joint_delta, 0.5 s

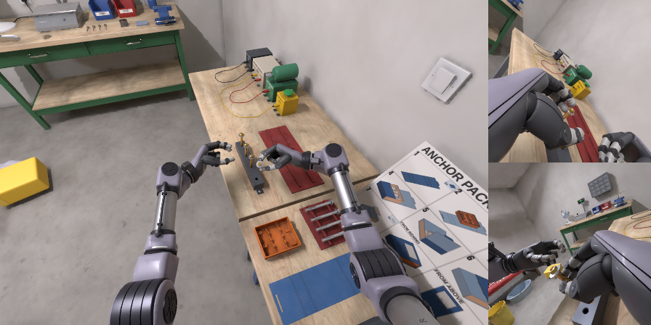R joints 36 19 66 88 -70 -8, 652 -199 925, -8 90 -42, 95 19 23, 5, tips 15 36 124, 21 55 125, 5 56 125, -12 43 56, -28 40 51. L joints 50 -14 41 69 -46 5, 721 -103 942, -4 -99 -16, -100 4 0, 36, tips 15 -21 124, 23 -72 125, 5 -72 125, -11 -40 66, -27 -37 60. Torso joints 407. Base. Head -16 52. Camera 233 -20 1514, 60 -17 -78, -27 -96 0

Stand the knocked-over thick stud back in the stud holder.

R469495501533566645495t501513496i499492497m500497499r500500500l500500500 L500500499501500499499t500500500i500500500m500500500r500500500l500500500 B500500500
